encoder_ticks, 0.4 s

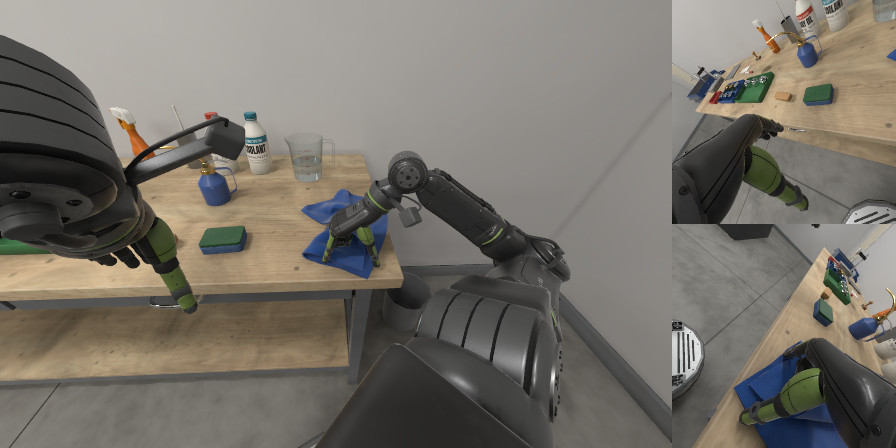R joints -27 67 51 131 100 -86 -17, 299 -344 16, -1 -1 -100, 70 72 -1, 69, tips 44 -12 120, 21 100 126, 6 44 70, -10 41 63, -21 40 57. L joints 128 10 -87 110 -88 93 -80, 355 -55 166, 0 0 -100, -100 0 0, 96, tips 15 12 123, 21 -106 124, 4 -106 125, -13 -107 122, -28 -104 102. Torso joints 314. Head -47 39. Camera 78 -65 394, 53 -57 -63, -73 -68 0
1746,2810,2628,3539,3183,1074,1852,69,44,-12,120,21,100,126,6,44,70,-10,41,63,-21,40,57,3507,2159,1063,3300,1051,3106,1142,96,15,12,123,21,-106,124,4,-106,125,-13,-107,122,-28,-104,102,314,1512,2490

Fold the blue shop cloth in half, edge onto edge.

1743,2885,2608,3546,3169,1065,1927,69,44,-13,120,21,103,125,6,44,70,-10,41,63,-21,40,56,3506,2159,1063,3299,1051,3106,1142,96,15,12,123,21,-106,124,4,-106,125,-13,-107,122,-28,-104,102,314,1512,2490
